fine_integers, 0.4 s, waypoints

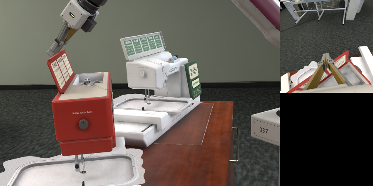R 715 -361 382, 47 -53 -70, -74 -67 1, 0. Camera 999 703 467, -46 -86 -21, -87 49 -7
71520,-36098,38191,24084,-10651,9955,0

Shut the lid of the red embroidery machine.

66325,-33500,39371,23226,-8297,10920,0
